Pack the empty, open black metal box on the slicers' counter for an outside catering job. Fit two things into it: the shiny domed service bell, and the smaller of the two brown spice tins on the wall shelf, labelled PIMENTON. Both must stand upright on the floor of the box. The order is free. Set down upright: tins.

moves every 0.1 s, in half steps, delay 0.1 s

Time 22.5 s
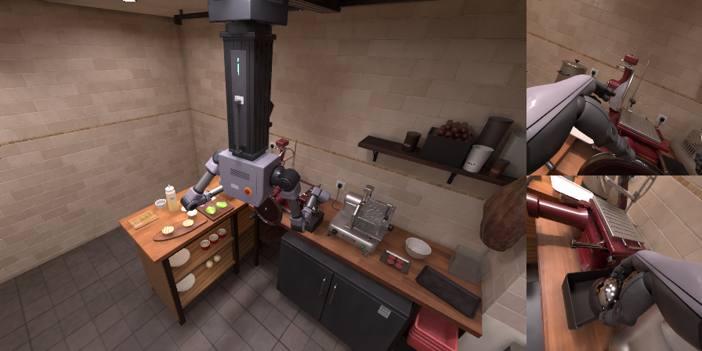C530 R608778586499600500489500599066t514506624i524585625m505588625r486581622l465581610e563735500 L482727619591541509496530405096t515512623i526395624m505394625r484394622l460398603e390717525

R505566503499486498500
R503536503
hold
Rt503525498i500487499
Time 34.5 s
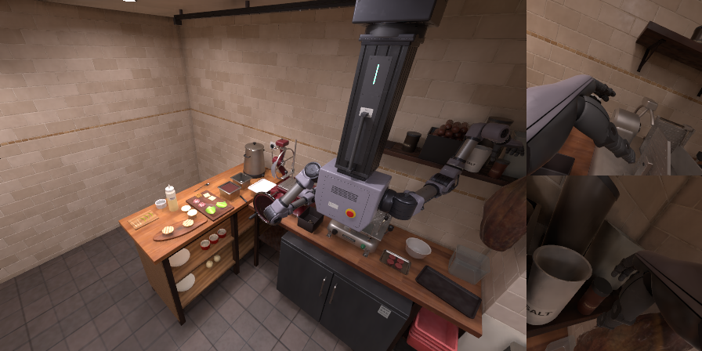C530 R813614506536593511591463518076t515501625i525592625m505593625r485592622l462592608e735648487 L628727577591541493479530407096t515512623i526395624m505394625r484394622l460398603e521717501

R510502505504508501500
R519504509510518505500
R529506512515528508500
R533506513517532509500
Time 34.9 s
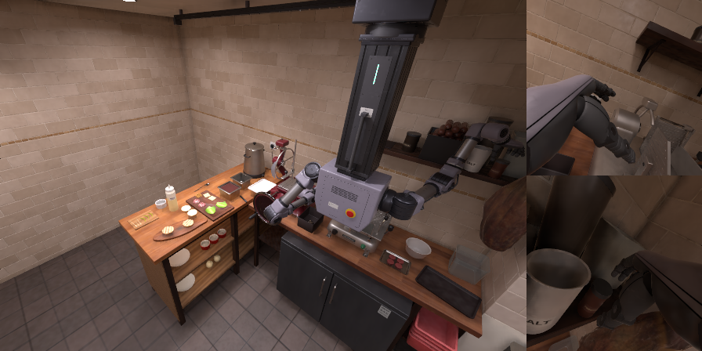C530 R815614507534593512593464509076t515501625i525592625m505593625r485592622l462592608e735647488 L628727577591541493479530407096t515512623i526395624m505394625r484394622l460398603e521717501

R538508516517534509500
R538510516517534508500
R536526514517530508500
R533544511514526506500
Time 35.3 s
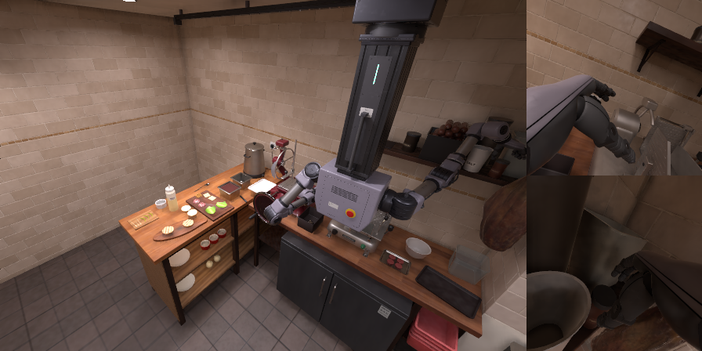C530 R823617511531594517594472480076t515501625i525592625m505593625r485592622l462592608e732638489 L628727577591541493479530407096t515512623i526395624m505394625r484394622l460398603e521717501

R523554506507516504500
R511554503
R504550499
R502542499
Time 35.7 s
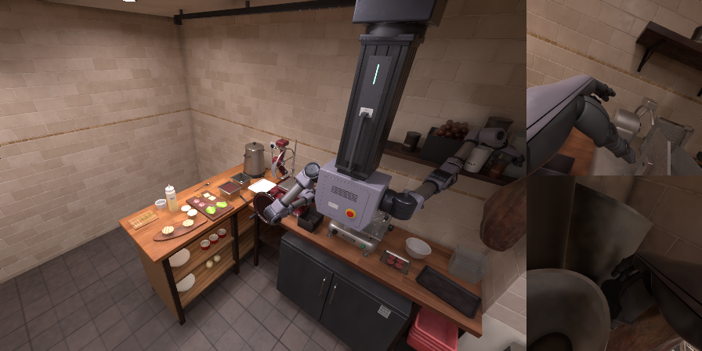C530 R827628511531594518593475472076t515501625i525592625m505593625r485592622l462592608e734645489 L628727577591541493479530407096t515512623i526395624m505394625r484394622l460398603e521717501

R500526500
R500510500
hold
Ri500498500m500498500r500499500l500498501
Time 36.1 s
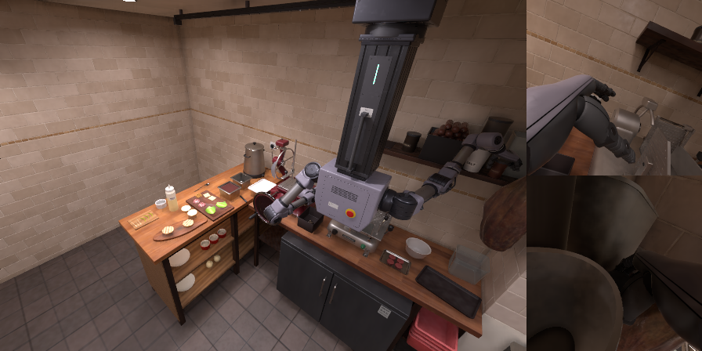C530 R827632511531594518593475472076t515501625i525592625m505593625r485592622l462592608e734649489 L628727577591541493479530407096t515512623i526395624m505394625r484394622l460398603e521717501

Rt500504500i500495500m500495500r500496500l501495501
Rt500507500i499492500m500491500r501492500l502493501
Rt500510500i499490500m500490500r501490500l502491501
Rt500510500i499489500m500489500r501489500l502491500
Rt500509500i499489500m500489500r501489500l502490500
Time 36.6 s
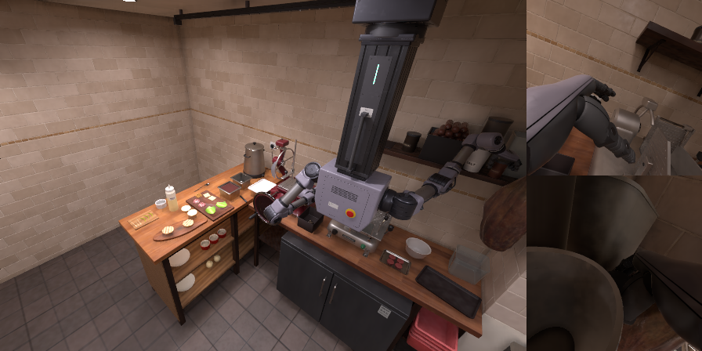C530 R827632511531594518593475472058t515509625i524582625m505583625r486583622l464583610e734649489 L628727577591541493479530407096t515512623i526395624m505394625r484394622l460398603e521717501

Rt500497500i499489500m500489500r501489500l502490500
Rt500499500i500499500m500496501r501494500l501495500
Rt500509499i500499500m500502500
Rt501521497i500498499m500502499
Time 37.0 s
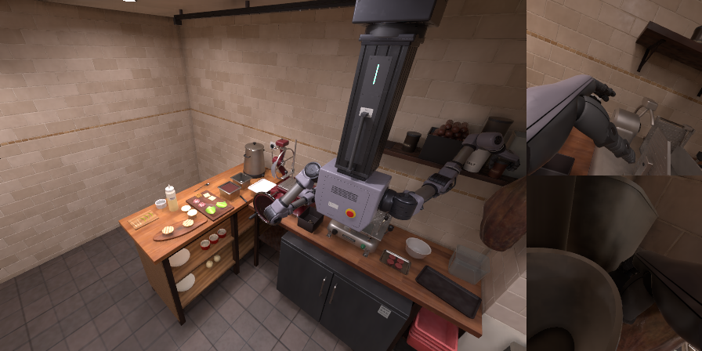C530 R827632511531594518593475472050t515509625i523574626m505574626r487572622l467572609e734649489 L628727577591541493479530407096t515512623i526395624m505394625r484394622l460398603e521717501

Rt501524496i499492498m500498498
Rt502520497i499490498m500495498
Rt502521496i499486498m500490498r500497500l501497500
Rr500496500l501496500
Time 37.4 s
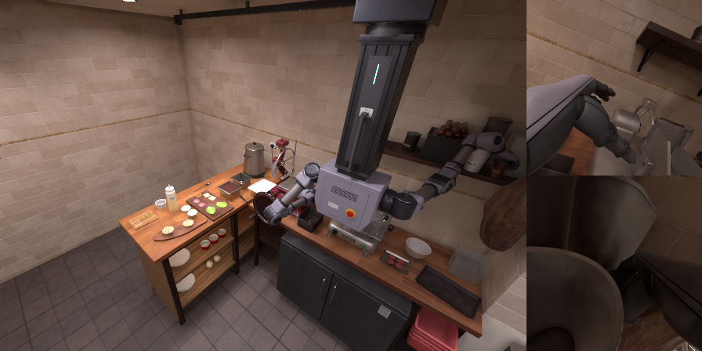C530 R827632511530594518593475472046t514515624i523575625m505577625r487572622l467572609e734649489 L628727577591541493479530407096t515512623i526395624m505394625r484394622l460398603e521717501

hold
R500496500t503522496
R495480497
R486464496501500498500
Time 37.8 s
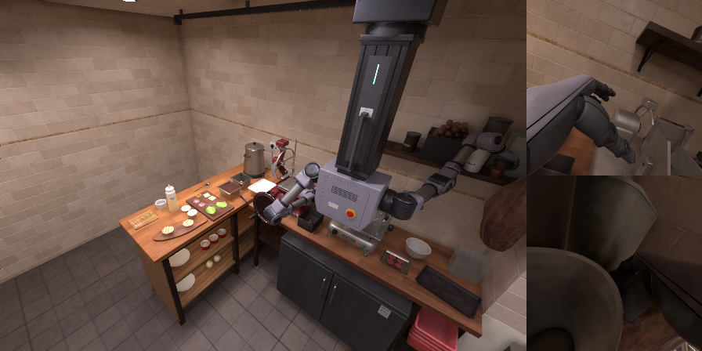C530 R827631511530594518593475472045t514515624i523574625m505575625r487568622l467569609e734648489 L628727577591541493479530407096t515512623i526395624m505394625r484394622l460398603e521717501

R457464488500502494500
R423482479497502490500
R397500476497502488500
R385506478496504487500
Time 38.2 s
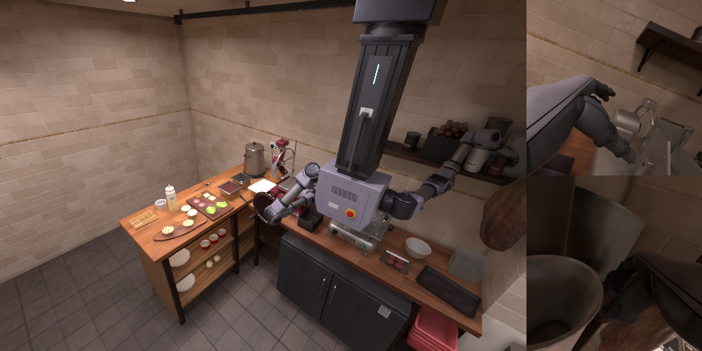C530 R819626509535592517591471471045t515515624i523574625m505575625r487568622l467569609e733653490 L628727577591541493479530407096t515512623i526395624m505394625r484394622l460398603e521717501

R383516493494504485500
R383528508493502483500
R397554512494496485500
R412576507495488491500
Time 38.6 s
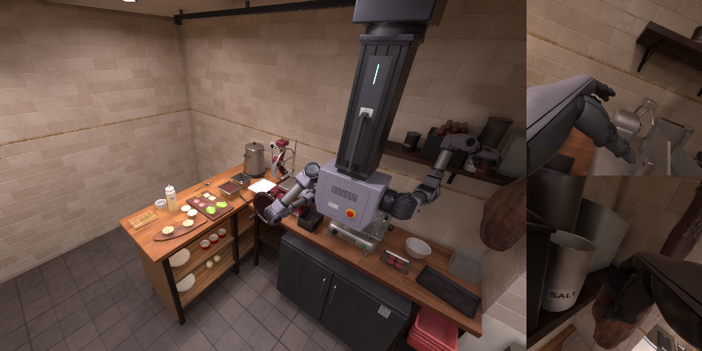C530 R793629507547587513586458471045t515515624i523574625m505575625r487568622l467569609e723677497 L628727577591541493479530407096t515512623i526395624m505394625r484394622l460398603e521717501

R431596500496480499500
R444604496497474503500
R450612494497470505500
R453610495499470504500
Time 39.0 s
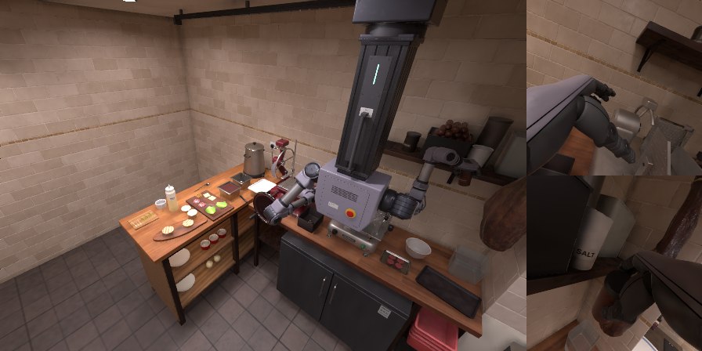C530 R779649507547586518588455485045t515515624i523574625m505575625r487568622l467569609e715698492 L628727577591541493479530407096t515512623i526395624m505394625r484394622l460398603e521717501

R455610495499470504500
R457604494499472504500
R463586494499476504500
R472564496499482504500
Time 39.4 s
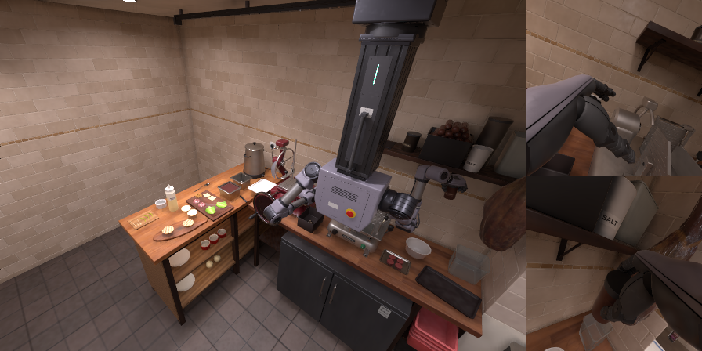C530 R770671507541587526590457503045t515515624i523574625m505575625r487568622l467569609e707717477 L628727577591541493479530407096t515512623i526395624m505394625r484394622l460398603e521717501

R485534498
R494512500
hold
hold
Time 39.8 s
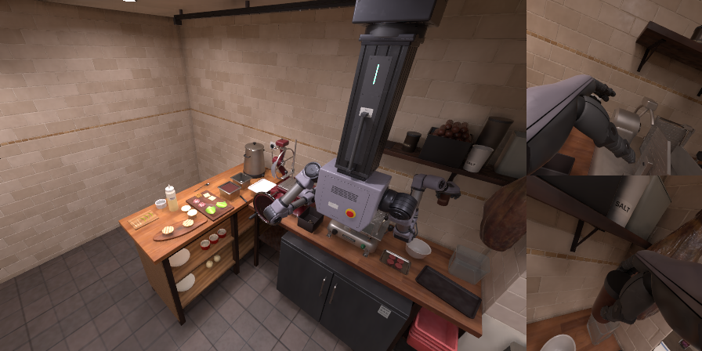C530 R767677506538588529590458509045t515515624i523574625m505575625r487568622l467569609e704721473 L628727577591541493479530407096t515512623i526395624m505394625r484394622l460398603e521717501

B500501500
B499505503
B497513509
B495523517
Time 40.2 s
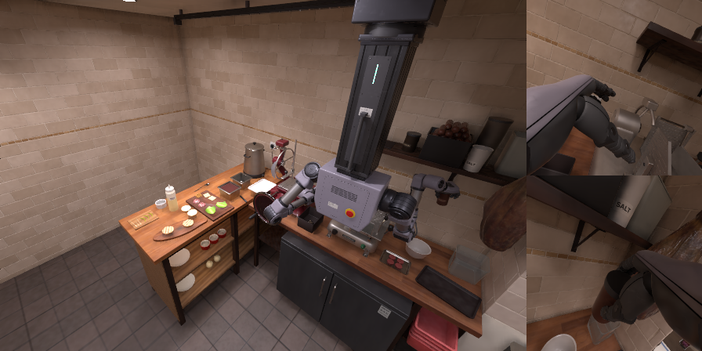C530 R765677509538588529590458509045t515515624i523574625m505575625r487568622l467569609e703721475 L626727578591541494480530407096t515512623i526395624m505394625r484394622l460398603e519717501

B493533523
B490541529
B488548534
B486556540
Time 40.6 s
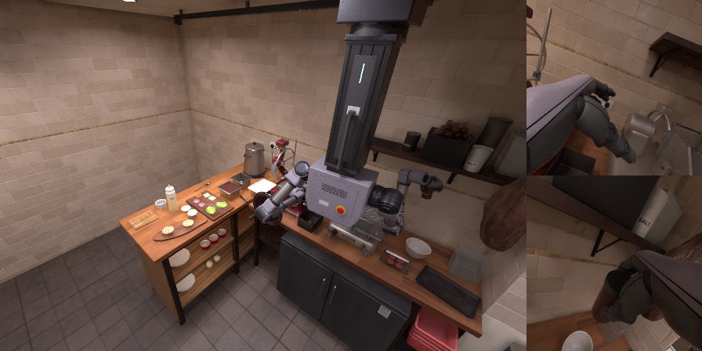C530 R747677528535588531589458517045t515515624i523574625m505575625r487568622l467569609e688721489 L603727586591541501487530405096t515512623i526395624m505394625r484394622l460398603e503717501

B485561544
B484565547
B483568548
B482571550
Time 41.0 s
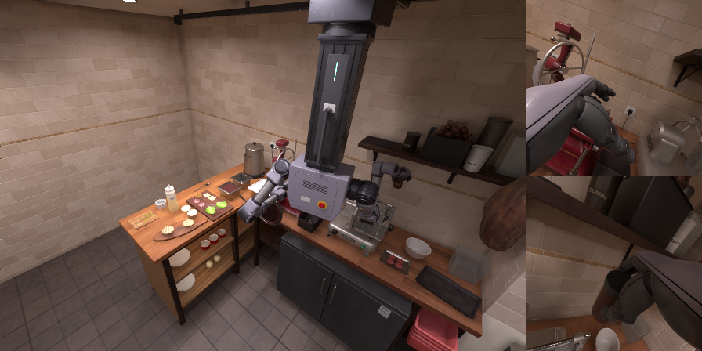C530 R714677557531588536586458528045t515515624i523574625m505575625r487568622l467569609e660721511 L564727596590541513500530405096t515512623i526395624m505394625r484394622l460398603e475717498

B481572551
B482571551
B483568549
B483565548
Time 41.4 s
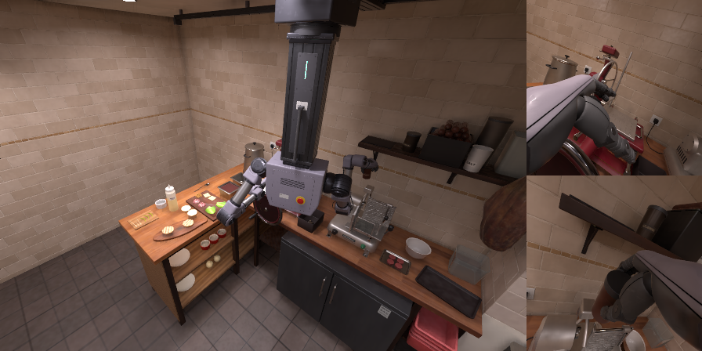C530 R674677583525588540582458540045t515515624i523574625m505575625r487568622l467569609e627721530 L519727600588541526513530406096t515512623i526395624m505394625r484394622l460398603e446717491

R500500500 B484561545
B486556540
B489549534
B491541529
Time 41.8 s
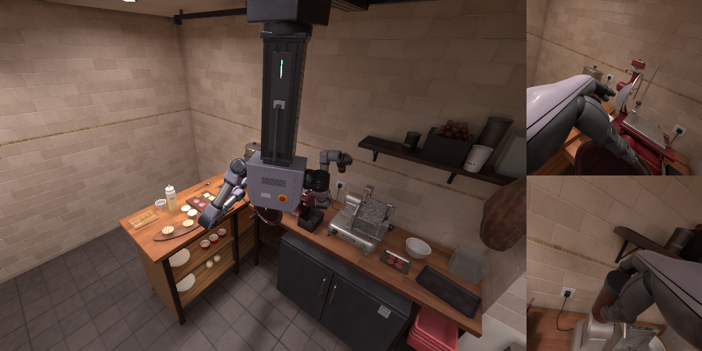C530 R639677600521588542576458549045t515515624i523574625m505575625r487568622l467569609e599721542 L483727599584541536524530408096t515512623i526395624m505394625r484394622l460398603e423717482

B493532523
B495522516
B497512509
hold
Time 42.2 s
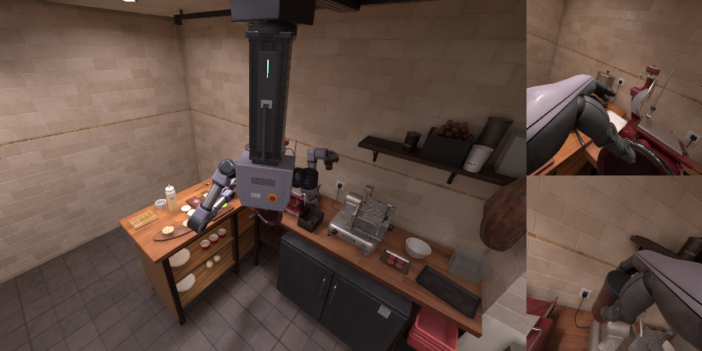C530 R623677606518588544574458553045t515515624i523574625m505575625r487568622l467569609e586721546 L468727597582541540529530409096t515512623i526395624m505394625r484394622l460398603e414717477

hold
hold
hold
hold
R496524501
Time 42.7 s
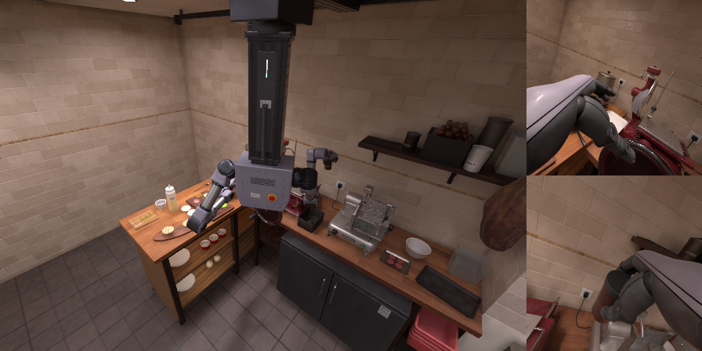C530 R623677606518588544574458553045t515515624i523574625m505575625r487568622l467569609e587721546 L468727597582541540529530409096t515512623i526395624m505394625r484394622l460398603e414717477

R493552504499502502500
R487582506497504505500
R486594508497504505500
R484608509495504506500
